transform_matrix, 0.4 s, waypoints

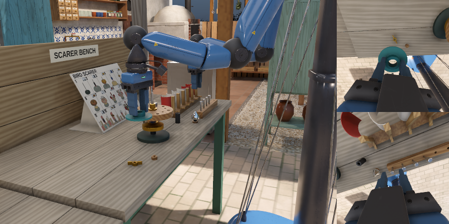R 419 -272 161, 0 1 -100, -38 -93 -1, 35. L 530 370 205, 0 0 -100, -42 -91 0, 40. Base. Camera 241 1270 464, 20 -94 -27, -98 -20 -2
right matrix: 0.925 -0.379 0.001 0.419 -0.379 -0.925 0.009 -0.272 -0.002 -0.008 -1.000 0.161; gripper: 0.035
left matrix: 0.905 -0.425 0.001 0.530 -0.425 -0.905 -0.003 0.370 0.002 0.002 -1.000 0.205; gripper: 0.040
base: 0.000 0.000 0.000

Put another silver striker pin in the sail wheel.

right matrix: 0.980 -0.201 0.001 0.362 -0.201 -0.980 0.000 -0.389 0.001 0.000 -1.000 0.130
left matrix: 0.905 -0.425 0.000 0.530 -0.425 -0.905 -0.002 0.369 0.001 0.001 -1.000 0.206; gripper: 0.029
